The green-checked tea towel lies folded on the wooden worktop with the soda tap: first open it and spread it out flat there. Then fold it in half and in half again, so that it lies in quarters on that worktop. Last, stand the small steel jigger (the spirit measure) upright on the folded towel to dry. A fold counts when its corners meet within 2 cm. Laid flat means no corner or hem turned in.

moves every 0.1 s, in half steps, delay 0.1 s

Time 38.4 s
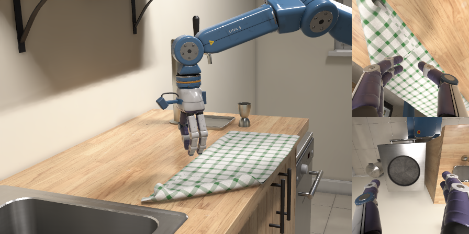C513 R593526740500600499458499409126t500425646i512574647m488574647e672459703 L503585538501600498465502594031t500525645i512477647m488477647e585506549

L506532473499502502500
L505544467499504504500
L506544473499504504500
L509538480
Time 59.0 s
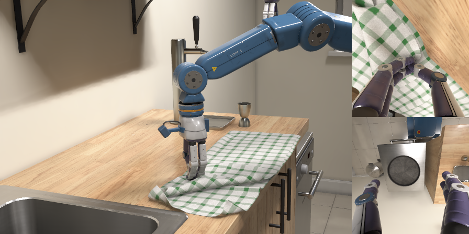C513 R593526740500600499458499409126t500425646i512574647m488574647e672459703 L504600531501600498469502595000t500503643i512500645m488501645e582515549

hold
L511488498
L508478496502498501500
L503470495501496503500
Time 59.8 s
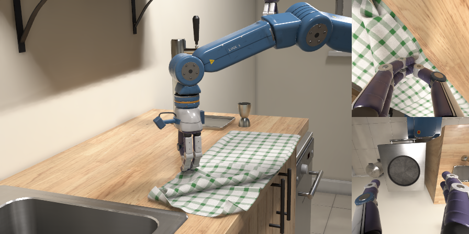C513 R593526740500600499458499409126t500425646i512574647m488574647e672459703 L500594532498600500465499594000t500502643i512501644m488502644e581515550

L489482512495486511500
L501490506
L511494502498496503500
hold
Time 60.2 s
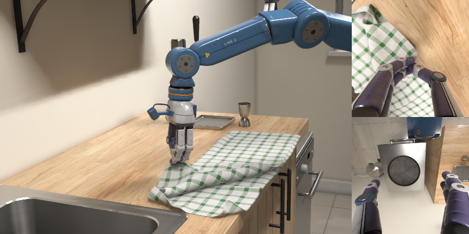C513 R593526740500600499458499409126t500425646i512574647m488574647e672459703 L494591534491600497458499591000t500502643i512501644m488502644e580513553

hold
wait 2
L518494498
hold
hold
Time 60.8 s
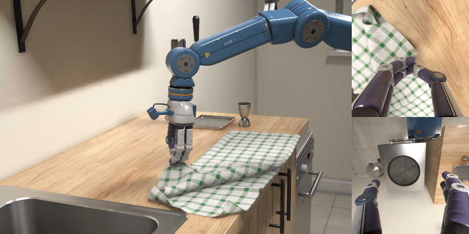C513 R593526740500600499458499409126t500425646i512574647m488574647e672459703 L494591535491600497457499591000t500502643i512501644m488502644e580513553

hold
L505494503501494506500
L490494508499490512500
L477492513498486518500
L471492514498484521500
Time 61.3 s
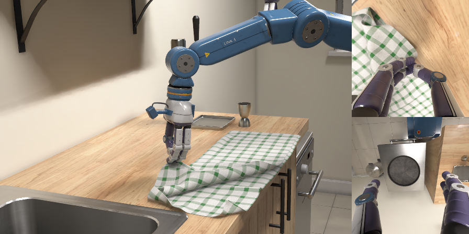C513 R593526740500600499458499409126t500425646i512574647m488574647e672459703 L492591535487599497455497589000t500502643i512501644m488502644e580513553

L468494512497482522500
L466494511495480525500
L464496507495480528500
L464496503497480529500
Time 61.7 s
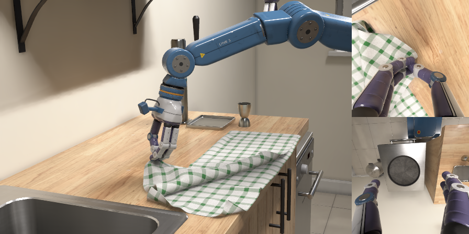C513 R593526740500600499458499409126t500425646i512574647m488574647e672459703 L481590539472596492445491583000t500502643i512502644m488502644e578514557

L464496500497482529500
L465496498498484532500
L468500493499486533500
L469500489498486535500
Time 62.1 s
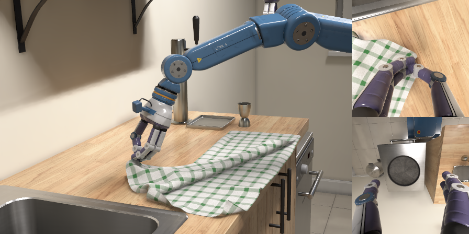C513 R593526740500600499458499409126t500425646i512574647m488574647e672459703 L469590539455588486438480576000t500502643i512502644m488502644e577515560

L472502488501488534500
L475504490502490533500
L482510490499490531500
L488514492498492528500
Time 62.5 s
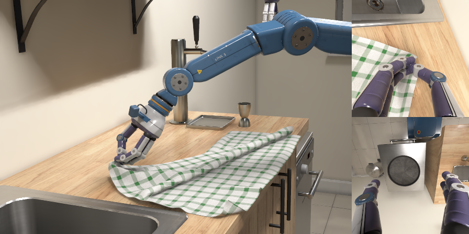C513 R593526740500600499458499409126t500425646i512574647m488574647e672459703 L459592537436575483439464571000t500502642i512502644m488502644e575519560

L499518494498496521500
L509518497498498513500
L518516498
L523512498499498502500
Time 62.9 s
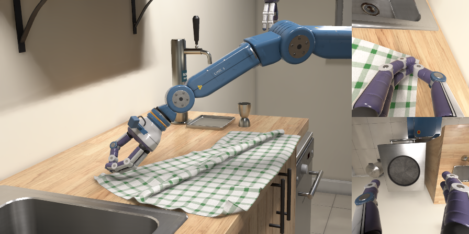C513 R593526740500600499458499409126t500425646i512574647m488574647e672459703 L454596536427565480442456569000t500502642i512502644m488502644e574525562

hold
L521496502t500485491i500511494m500511494
hold
hold
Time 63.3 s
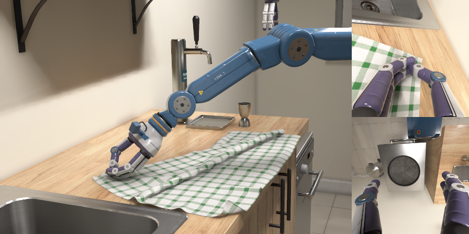C513 R593526740500600499458499409126t500425646i512574647m488574647e672459703 L455599536426565480442456569000t500502642i512502644m488502644e574526562

Lt500490495i500507496m500507496
Lt500496498i500501499m500502499
L522490500t500503501i500496501m500497501
Lt500504501i500496501m500496501
Lt500504501i500497501
L521492502t500504501i500497501m500497501
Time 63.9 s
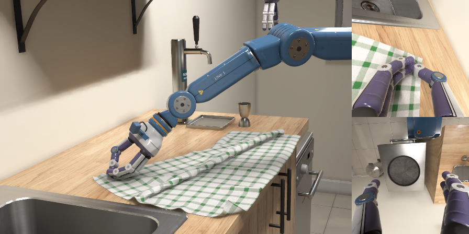C513 R593526740500600499458499409126t500425646i512574647m488574647e672459703 L455599536426565480442456569000t500503643i512499645m488500645e574526562

Lm500497501
Lt500504501i500496502
Lt500507501i500493502m500493502
Lt500520503i500481504m500481504
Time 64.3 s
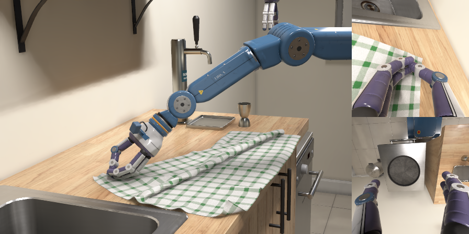C513 R593526740500600499458499409126t500425646i512574647m488574647e672459703 L455599536426565480442456569000t500504642i512499645m488499645e574526562

Lt500530503i500467503m500467503
Lt500532501i500467501m500466501
Lt500521500i500478499m500468500
Li500488499m500470500
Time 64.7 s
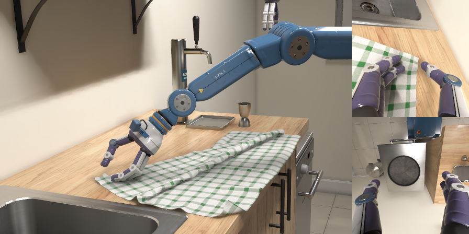C513 R594526740500600499458499409126t500425646i512574647m488574647e672459703 L455597537426564480443455569044t500535645i512468648m488479646e574526562

Lt500503500m500472499
Lm500473499
Lt500499500i500500499m500474500
L524510497501498498500m500474500
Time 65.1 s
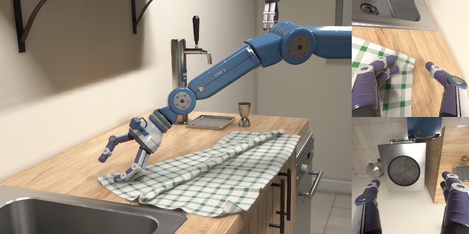C513 R594526740500600499458499409126t500425646i512574647m488574647e672459703 L455596537426564480443456569060t500541645i512461647m488468644e574525562

Lm500475501
L524512497t500499500
L526508498501500496500m500476501
L530500498499502490500m500477501
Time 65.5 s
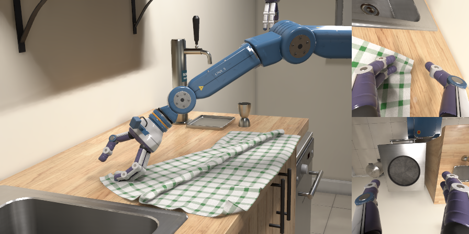C513 R594526740500600499458499409126t500425646i512574647m488574647e672459703 L455596537426564480443456569061t500540645i512462646m488463644e574525562

L534488499497506483500m500477501
L539476502492510476500m500481501
L548470508489518471500m500488501
L553468514484530467500m500505501
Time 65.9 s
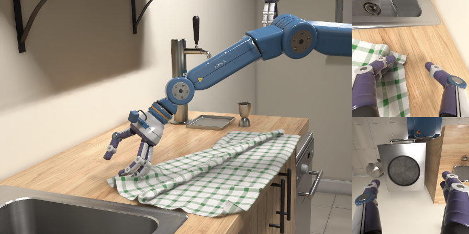C513 R593526740500600499458499409126t500425646i512574647m488574647e672459703 L458593537434573482442467574070t500540645i512461646m488443646e575521561

L559474516482538466500m500517501
L562482515480544465500m500519500
L562486515481548463500
L560488514483550464500
